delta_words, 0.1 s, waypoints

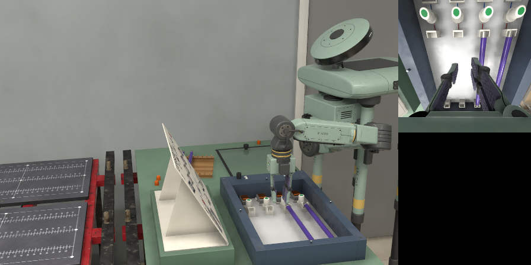R 259 750 1536, 0 100 -1, 99 0 13, 28. Base. Camera 1675, -1 32 95, 100 2 0

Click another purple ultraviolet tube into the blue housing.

R left 40 up 10 away 50 ccw 1 B500500500
